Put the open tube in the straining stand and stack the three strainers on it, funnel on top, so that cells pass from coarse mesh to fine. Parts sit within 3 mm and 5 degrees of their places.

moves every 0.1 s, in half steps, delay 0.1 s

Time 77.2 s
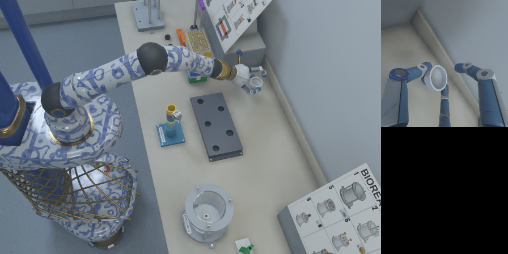C559 R582772471583554513539461417055t500463647i528516646m469519647e480688426

R417444448497544518500e426412531
R417446448497550518500t500505499i498499500m506494498
R416450451496556514500t500508498i494497498m509492497
R414454453494558508500t500509498i493496498m511491497
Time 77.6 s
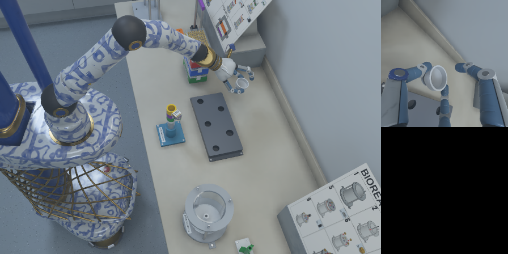C559 R566762461578561488515463408053t500463647i527515645m470519647e465672432

R414454453493560504500m509492497
R412454452492558500500t500506499i499500500m506492498
R409456451490554495500t500505499i503502501m503492498
R408456447489550491500t500504500i505503502m501493499
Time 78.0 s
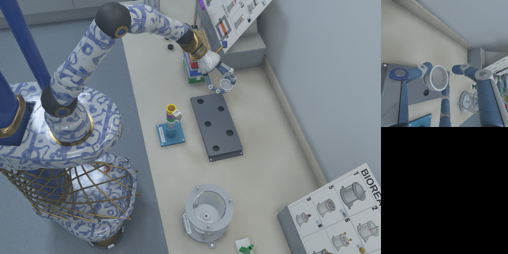C559 R547752450567560456479459412049t500463647i523514644m471519646e456665434

R407454445488542489500t500503499i505503501m501494499
R407454443488536489500i504502501m501496499
R406456441490532488500t500503500
R406458441490528488500t500504499i501500500m504495499
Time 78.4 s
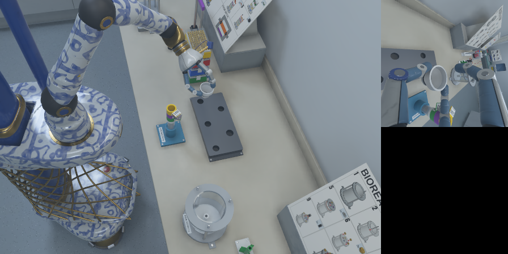C559 R526743437558550436453456423055t500463647i528516646m469519647e445658433

R411462444491522492500t500507499i495497499m509492498
R421466449494516494500t500508498
R443478463t500507498i496498499m508493498
R466488477497506499500t500505499i501500500m504493498
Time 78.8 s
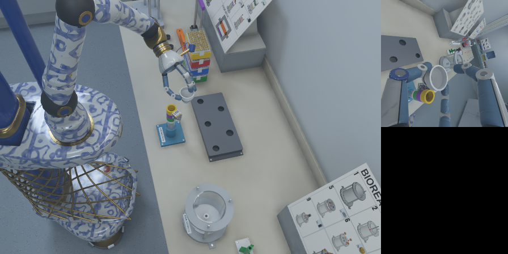C559 R510735427554544428444456430050t500463647i524514645m471519647e434653428

R484496488t500504499i503502501m502493499
Rt500503499i504502501m501494499
Rm502495499
Rt500503499i503502500m502497499
